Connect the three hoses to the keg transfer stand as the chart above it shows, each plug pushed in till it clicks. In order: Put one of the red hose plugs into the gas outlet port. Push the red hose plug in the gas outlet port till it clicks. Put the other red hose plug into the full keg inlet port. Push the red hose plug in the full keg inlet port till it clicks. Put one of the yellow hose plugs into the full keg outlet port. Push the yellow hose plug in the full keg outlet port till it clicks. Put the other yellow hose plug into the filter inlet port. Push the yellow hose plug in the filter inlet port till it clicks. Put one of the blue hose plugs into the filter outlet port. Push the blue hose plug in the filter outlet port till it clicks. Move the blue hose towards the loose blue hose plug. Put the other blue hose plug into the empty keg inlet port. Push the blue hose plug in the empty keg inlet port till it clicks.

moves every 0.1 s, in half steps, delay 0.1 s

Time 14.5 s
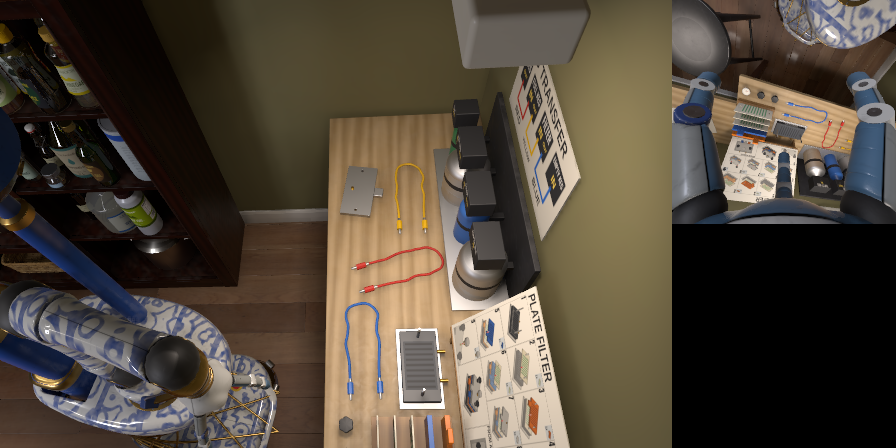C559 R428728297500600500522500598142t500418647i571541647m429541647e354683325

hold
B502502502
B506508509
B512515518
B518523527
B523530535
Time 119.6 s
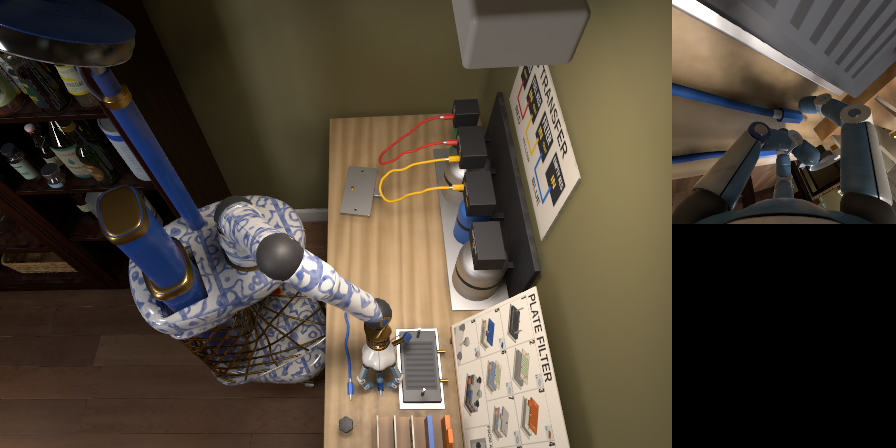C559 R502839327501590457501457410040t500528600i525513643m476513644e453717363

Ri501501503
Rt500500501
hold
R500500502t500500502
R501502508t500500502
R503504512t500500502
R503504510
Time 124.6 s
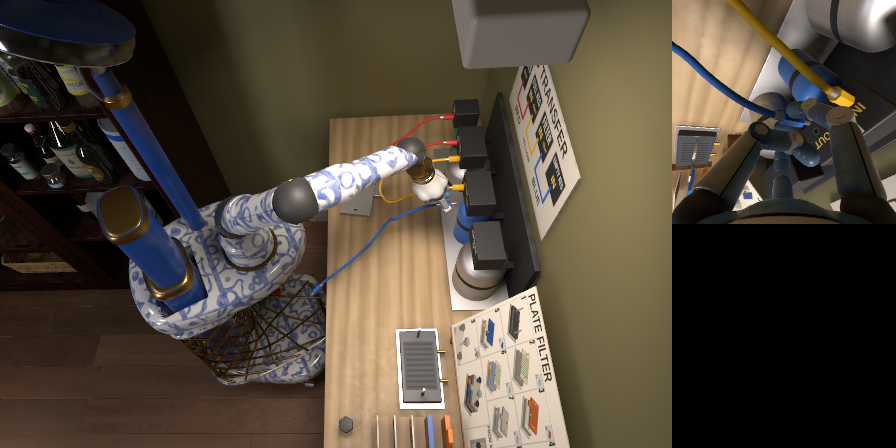C559 R550787434538592499592462499022t500528600i514504641m486504641e463706389

hold
hold
hold
hold
hold
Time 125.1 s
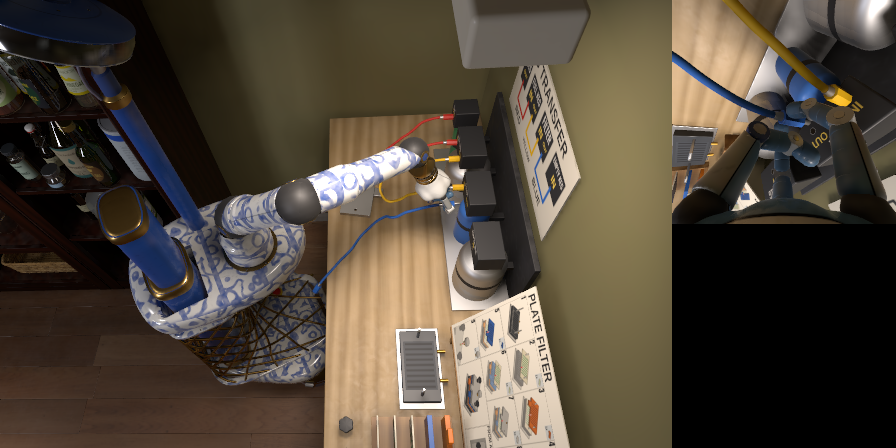C559 R551787434539592499592461499022t500528600i514504641m486504641e463707389

hold
hold
hold
hold
hold
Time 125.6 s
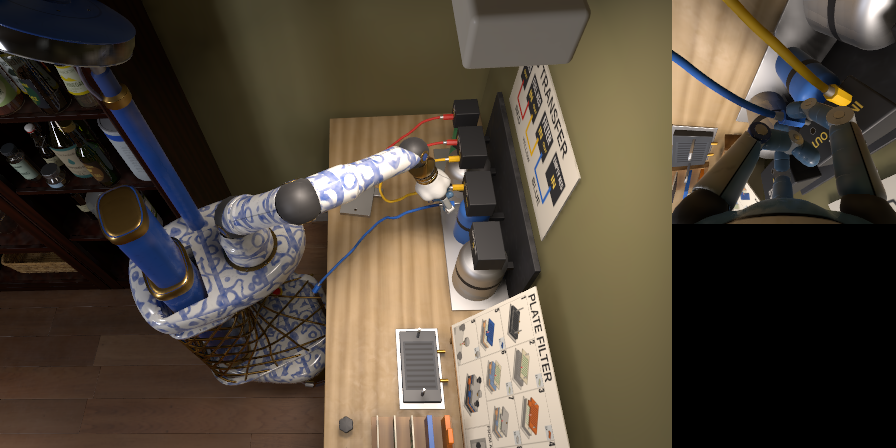C559 R551787434539592499592461499022t500528600i514504641m486504641e463707389

hold
hold
hold
R505494491500500504500
R511490487501500508500
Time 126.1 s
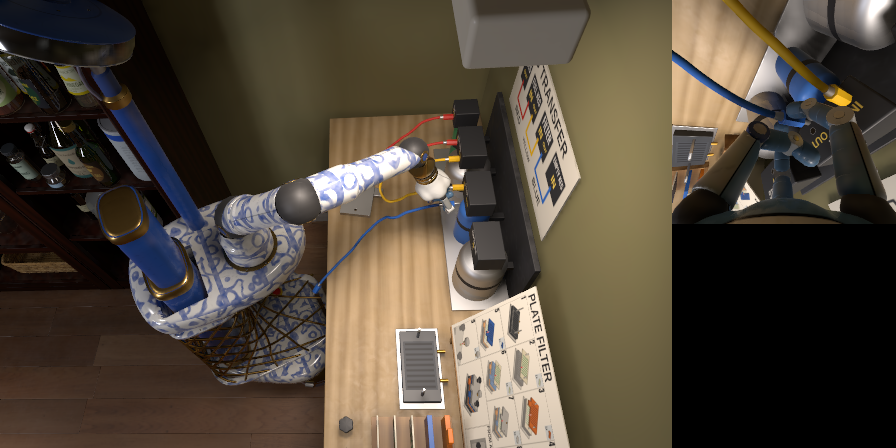C559 R551787434539592499592461499022t500528600i514504641m486504641e463707389

R515490487501500510500
R517492490501502508500
R516496494
R516500496
R516500498
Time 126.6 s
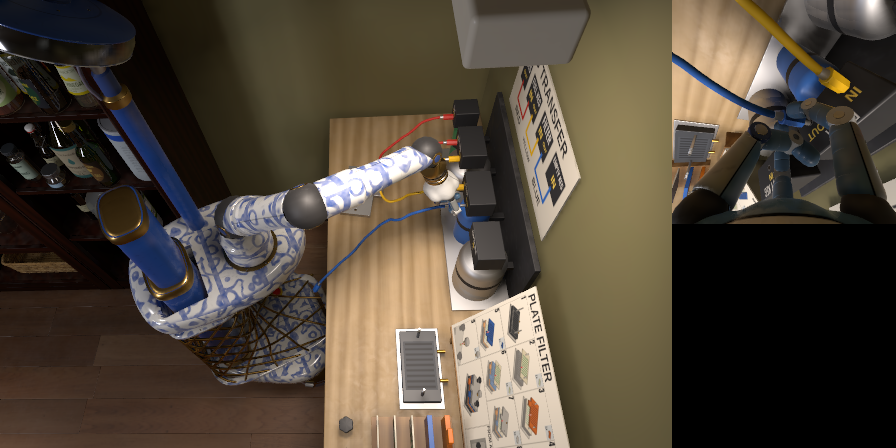C559 R555785431533595500594467498022t500528600i514504641m486504641e468711388

R516500498500500496500
R518500498
R516500498500500496500
R512500499500500496500
hold
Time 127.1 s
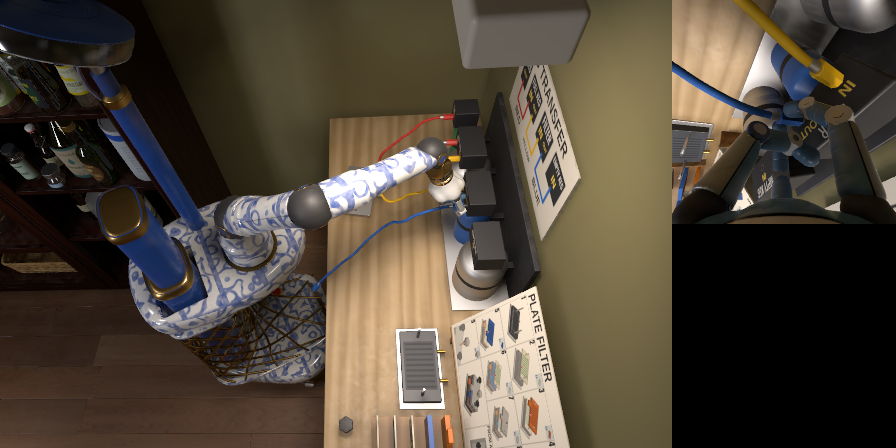C559 R559785431534594500594466498021t500528600i514500640m486501640e469712388

hold
hold
hold
hold
Rt500499499i505503499m494503499
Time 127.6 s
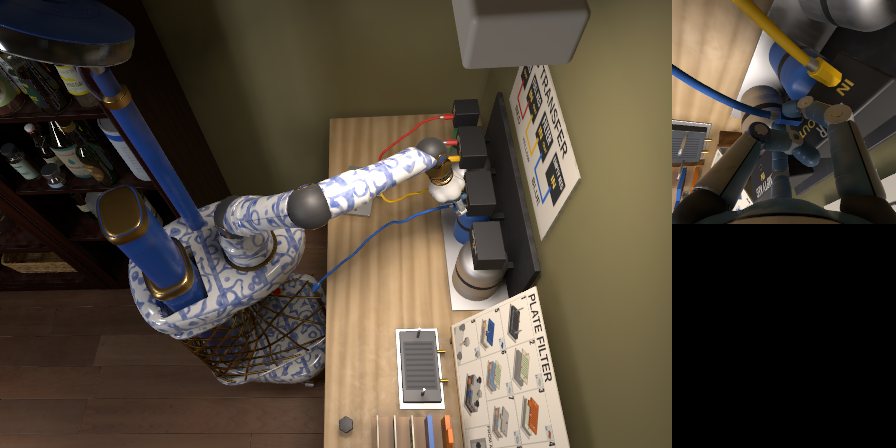C559 R559785431535594500593465498021t500528600i514499640m486500640e469712388

Ri504506499m495506499
Rt500500501i503508499m496507499
Ri503509499m494507501
Ri508506502m493504502
Rt500501502i505503504m497502504
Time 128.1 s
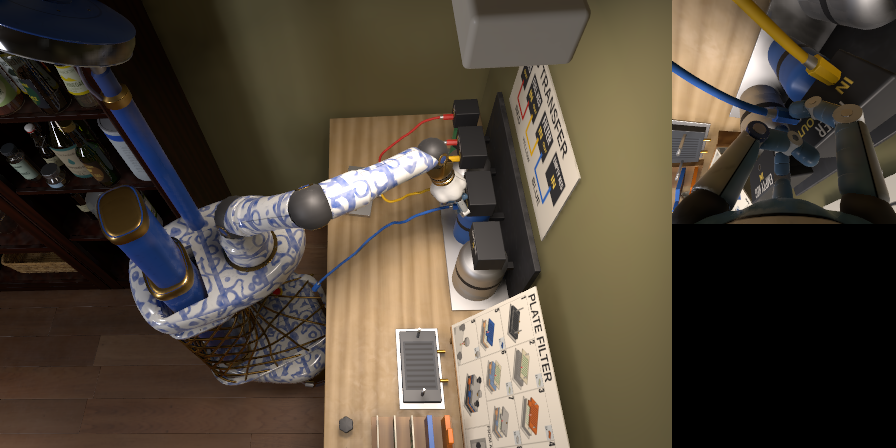C559 R560785431536593500593464498028t500528601i517507638m481507639e469712388

Ri498500503m503500503
Rt500500501i495499502m505500502
Ri496500502m504501502
Ri499501503m501501503
hold
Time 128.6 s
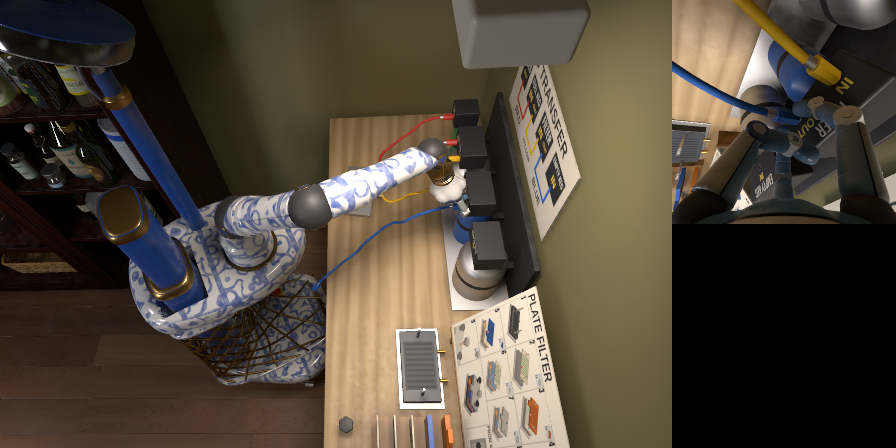C559 R560785431536593500593464498030t500528602i518509643m482510644e469712388

Ri502502503m499501502
R498500500i501501502
R486502503500498496500
R474504504499498492500
R468504503501498492500
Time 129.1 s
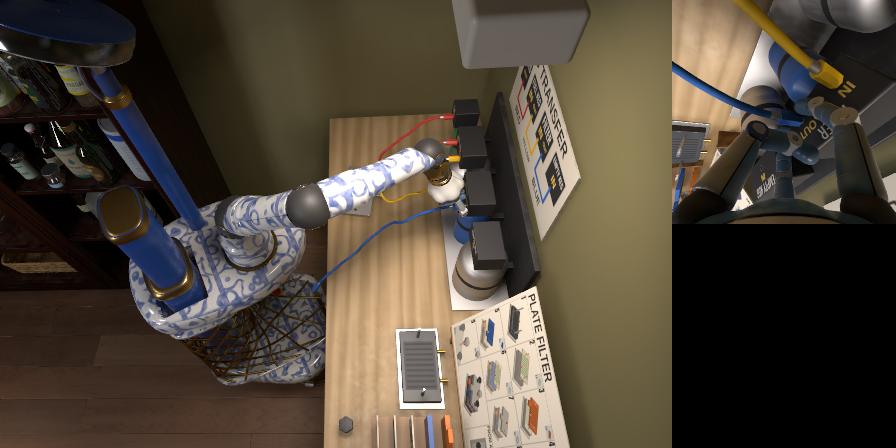C559 R558786431538593500593462499033t500528602i520511647m480511646e468711388

R468502505501498492500
R482502502
hold
R500500500
hold
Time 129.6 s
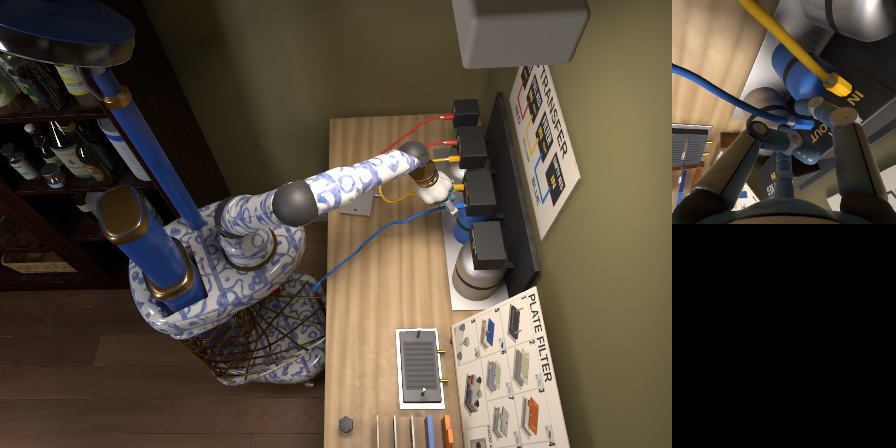C559 R553786432542591500591458500033t500528602i520511647m480511646e462706387

hold
hold
Ri491495499m508496500
Ri487492493m513493493
Ri487492493m513492493
Ri487493492m513493492
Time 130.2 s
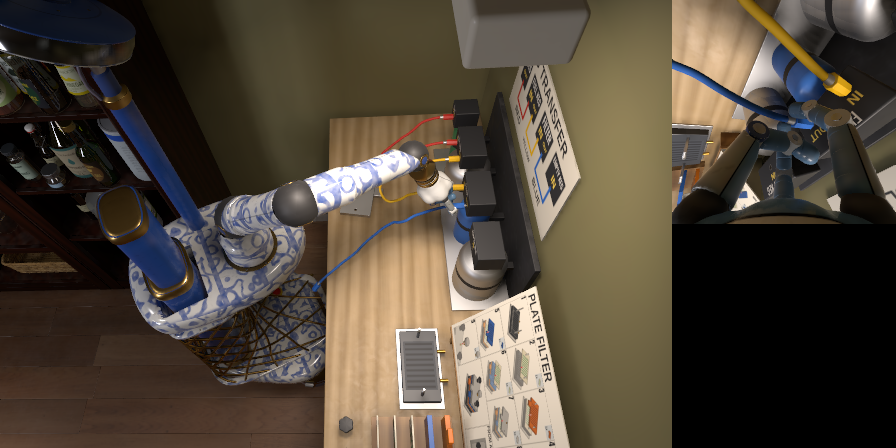C559 R553786432542591500591458500020t500528602i511506643m488507644e462706387

Ri487494492m513493492
Rm513494492
Rm513495492
Rt500500498i488497493m512497493
Rt500499497
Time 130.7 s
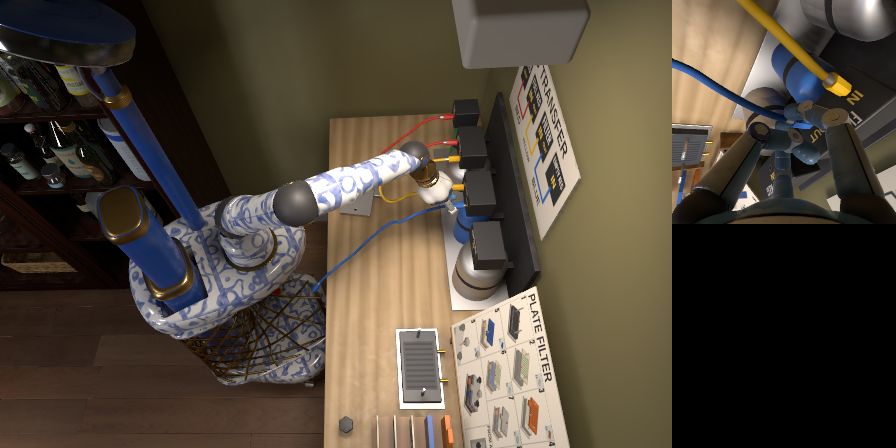C559 R553786432542591500591458500017t500528602i510503642m489504642e462706387

hold
hold
hold
R506500499
R514500501
R520500500
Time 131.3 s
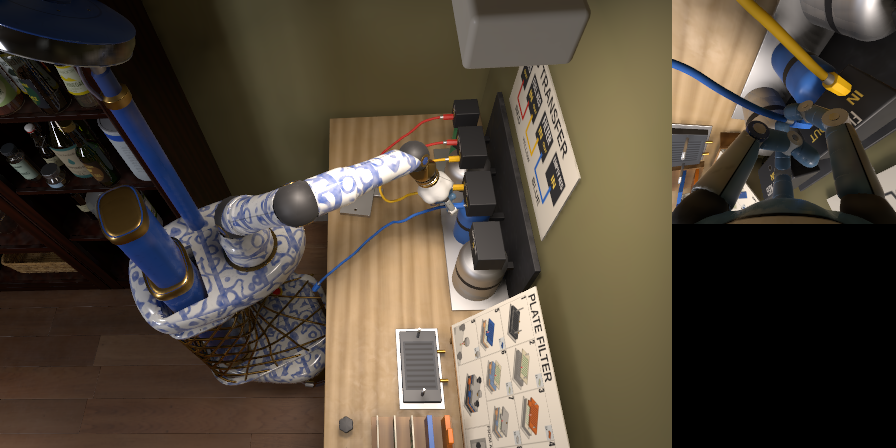C559 R554787432542591500591458500017t500527599i510502642m489503642e463707387

R522500500
R524500500t500501502
R528502501t500500499i489504496m512504496
R530502499i490507498m511507498
R528502499
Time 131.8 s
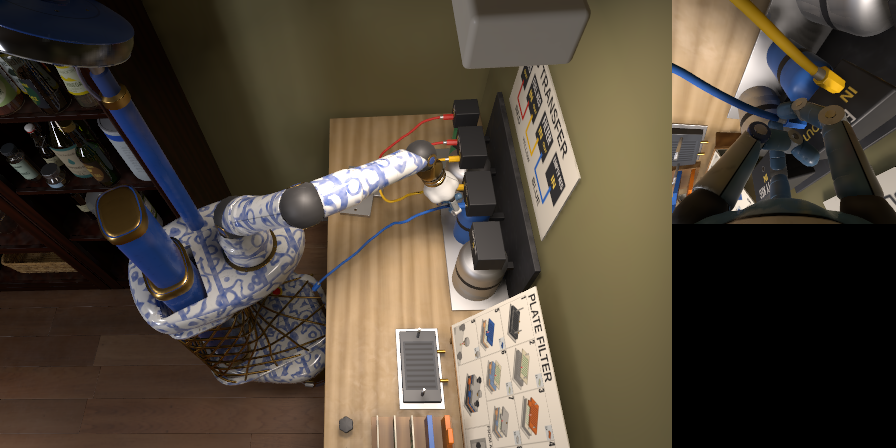C559 R558786432541591500591459500018t500528600i509495639m488495639e466710388

R524502500500500498500i489507497m512508497
R518502500t500500501
R504502500
R492502501
R484502502
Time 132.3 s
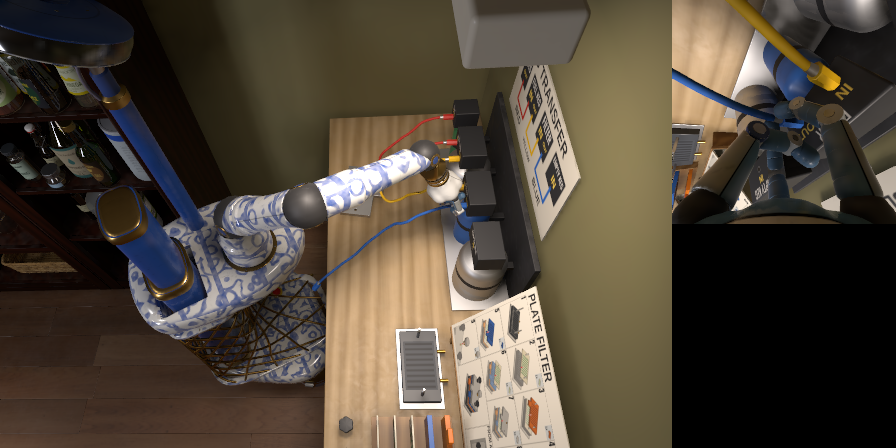C559 R559786432542591500591458500020t500527599i509492637m488492637e467710388

R482502502t500501502
R488502501i489501495m513502495
Rt500500499i488497493m513498493
Ri488495492
hold
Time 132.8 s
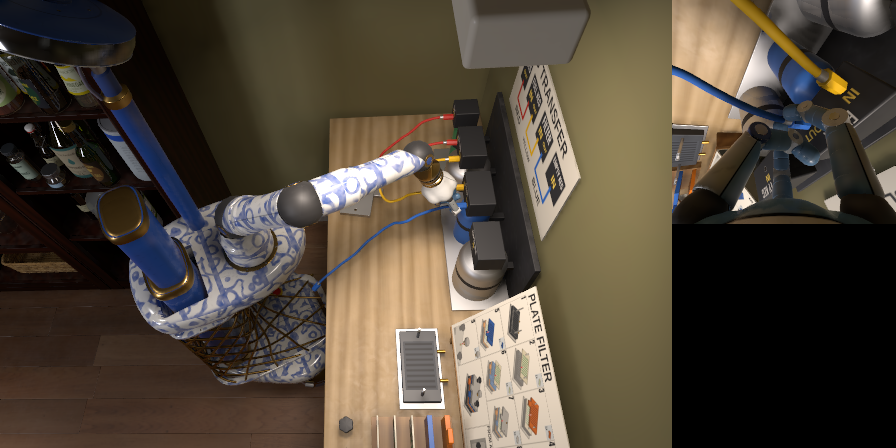C559 R556787432542591500591458500017t500528601i509502641m488502641e464708388

hold
Ri506504500m495503499
Rt500500501i506504499m494504499
Ri506504499m495505499
Rt500501502i506504499m495505499
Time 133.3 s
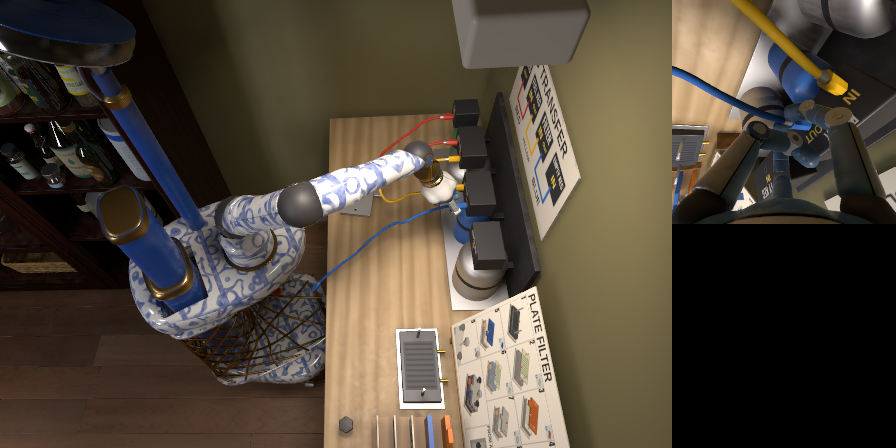C559 R556787432542591500591458500021t500527599i512504640m485503640e464708388

Rt500501502i511508504m490508503
Ri509507505m493507505
Rt500499498i505505504m498504504
Ri502502503m500502503
Ri501502503m499501503
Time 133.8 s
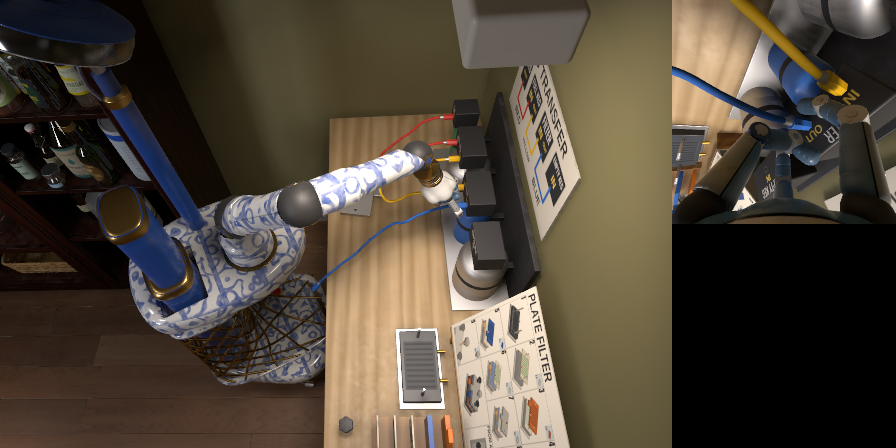C559 R556787432542591500591458500038t500528600i523513644m477513644e464708388

hold
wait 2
R494482501500504500500t500501501
R486464501500508500500t500501502
R476452498500518502500t500501502
R467450495500528504500t500500502
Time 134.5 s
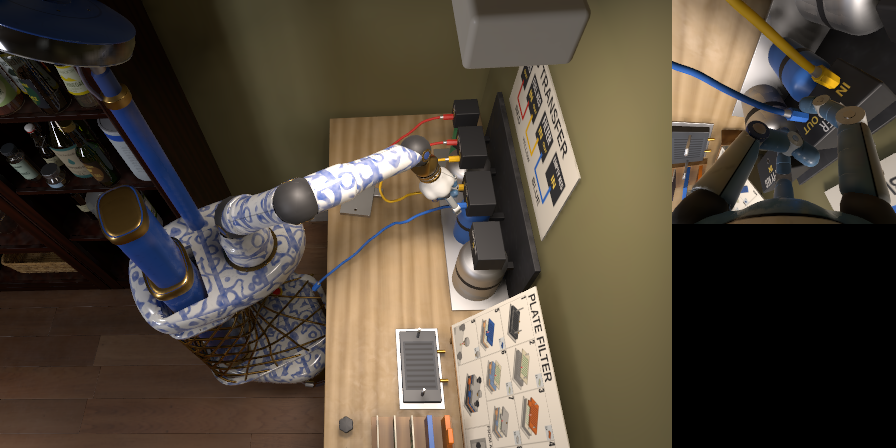C559 R554782432542591498591458496041t500528601i524514647m475514646e462706388

R455462492501542506500t500500501
R445480491501554506500
R441496492503560508500
R439504490503564508500
R437508488503564508500
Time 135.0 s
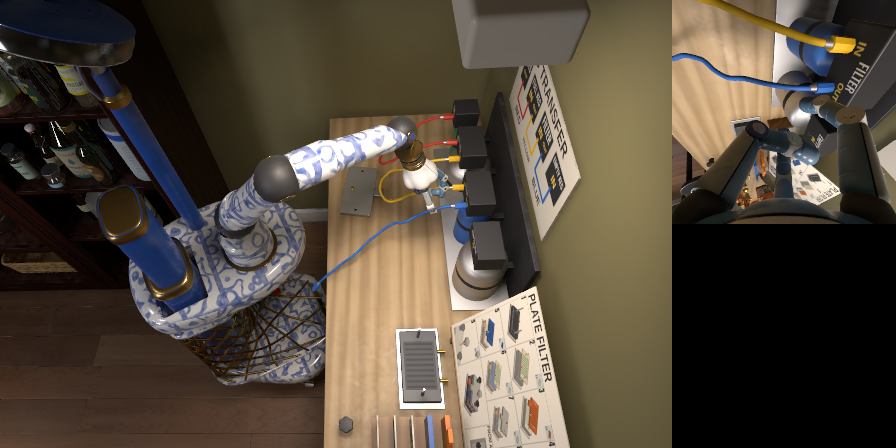C559 R538776429531593481578464450041t500528602i524514647m475514646e452696398

R434512486503564508500
R432518486505564506500
R430524487507564505500
R426530481507564505500
R426538479507564505500
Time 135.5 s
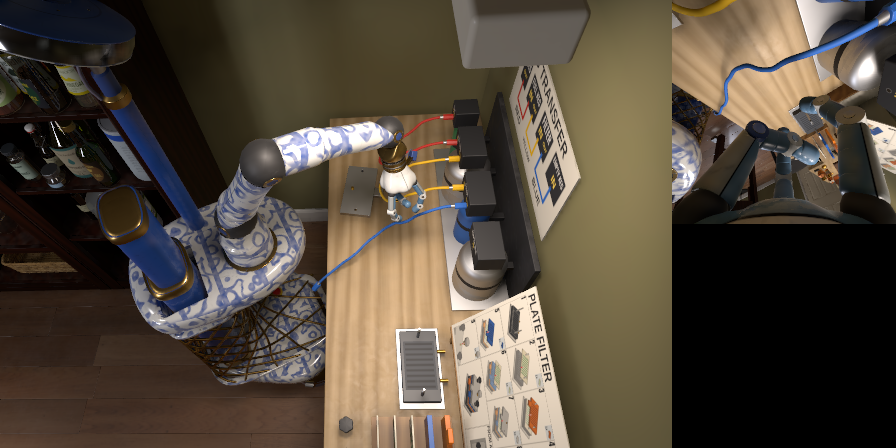C559 R519781425513595473537470412041t500528602i524514647m475514646e446691404

R423546477506564503500
R421550475506562503500
R419554474506562501500
R419556474508564501500
R421558475508564499500
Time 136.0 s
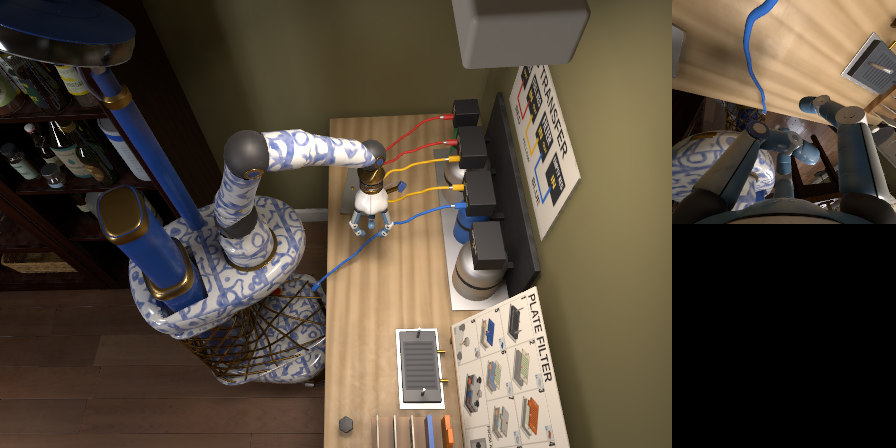C559 R499794419498597476487475404041t500528602i524514647m475514646e440688406

R425560475508562499500
R432560478506562499500
R440560484506562497500
R448560487506560495500
R457558490506556495500
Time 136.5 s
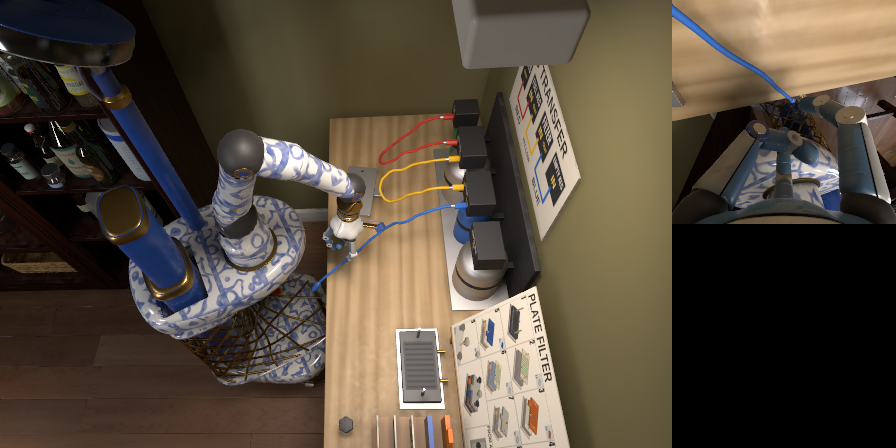C559 R480811413488598486434482427041t500528602i524514647m475514646e437687406

R465550491504548496500
R473540493502538498500
R485530495502528498500
R496522498502518498500
R500512500500508498500
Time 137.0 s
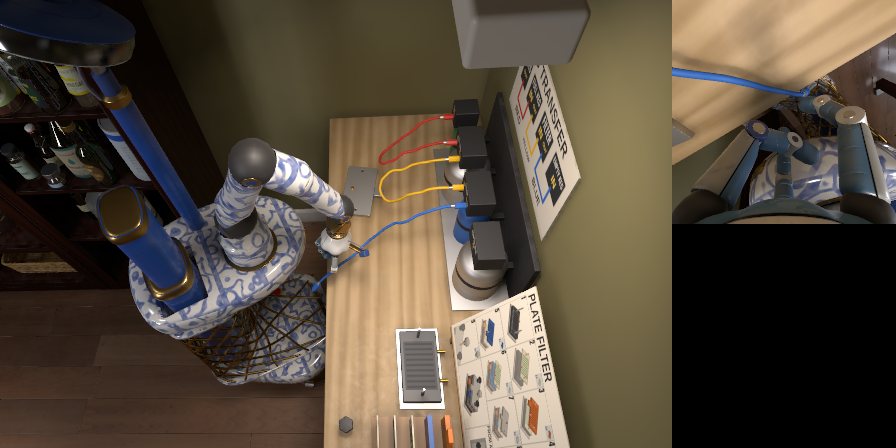C559 R472823412487599494411486457041t500528602i524514647m475514646e443690402

hold
hold
R500498500500500500500
hold
R502502500
R510516501
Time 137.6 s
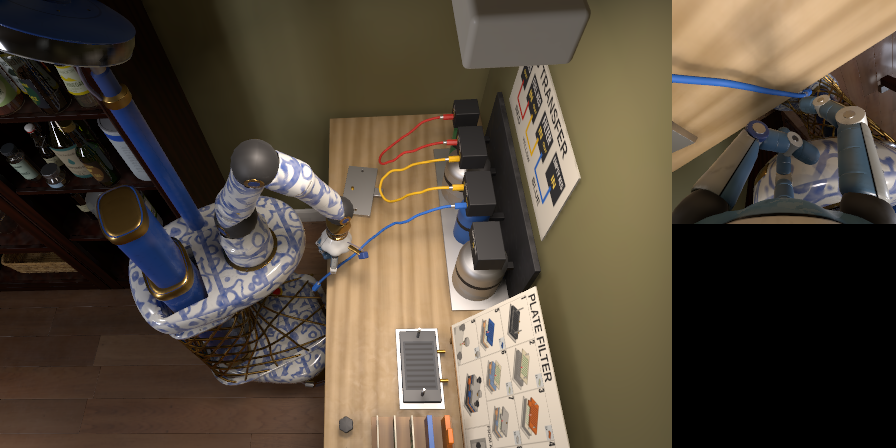C559 R472823412488599494411486457041t500528602i524514647m475514646e443690402

R518530502
R520536504
R519532506
R515528507
R511524505
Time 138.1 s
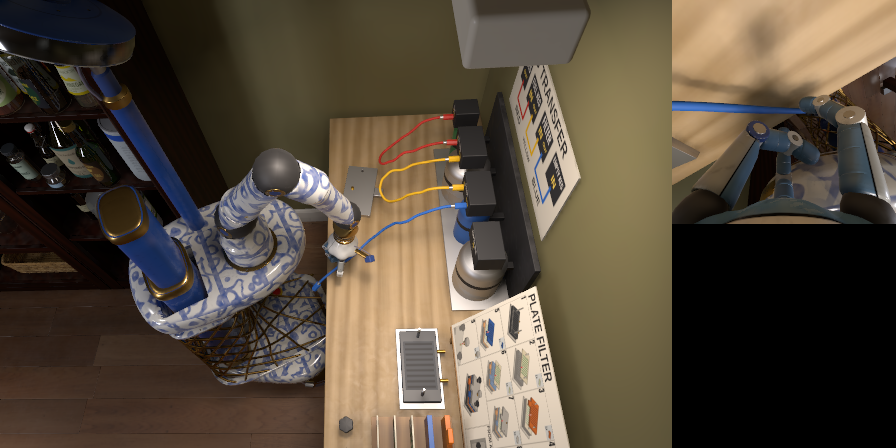C559 R477831413487599494411486457041t500528602i524514647m475514646e453695399

R504514504
hold
hold
hold
Ri493496500m508496500
Ri490494497m509495499
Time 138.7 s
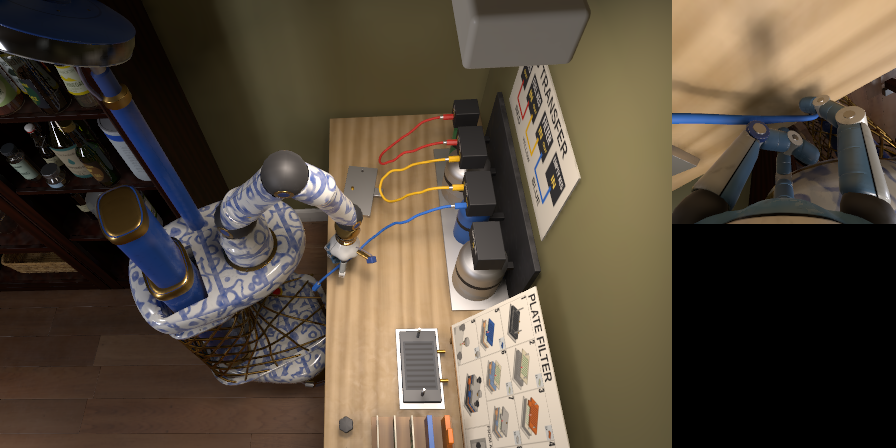C559 R478834414488599494411486457041t500528602i524514647m475514646e457698400

Ri487492494m514493494
Ri487492493m513493493
Ri488493494m513493493
Ri490494495m510494495
Ri489495495m511495495
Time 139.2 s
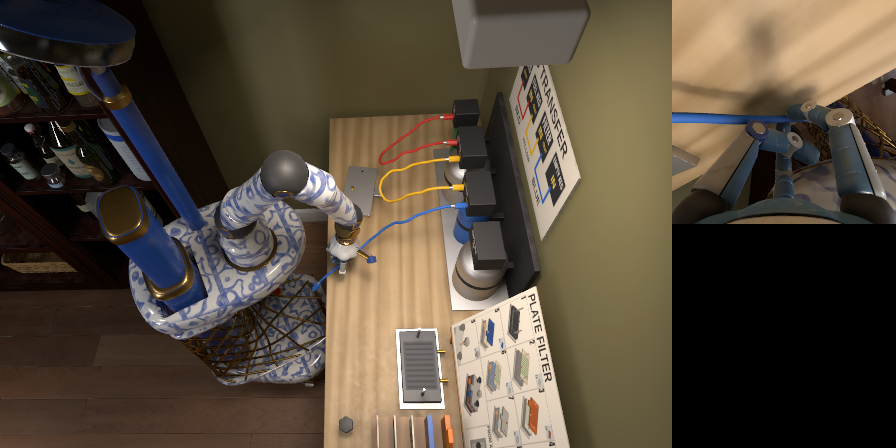C559 R478834414488599494411486457019t500528602i511505641m489505641e457698400

Rm511496494
Ri488497494m512497494
Ri488497494m512497494
Rt500500498i488497494
Rt500499497i487497494m513497494
